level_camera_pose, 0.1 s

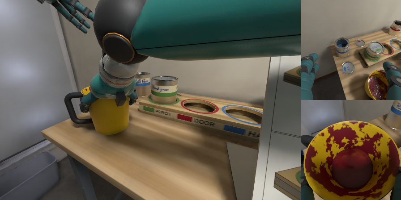R -119 130 296, -40 67 63, 84 -1 54, 114, tips 0 -63 147, 12 72 145, -12 64 147. L -206 -100 434, 63 61 47, 60 0 -80, 126, tips 0 75 145, 12 -74 147, -12 -74 147. Base. Head 28 22. Camera 214, 0 37 93, 100 0 0
R470533324460567563584499554114t500500500i500500500m500500500 L448475359563561547560500420126t500500500i500500500m500500500 B500500500 E500500

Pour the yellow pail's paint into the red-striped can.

R471529324460567563584499554099t500532499i500491504m500471501
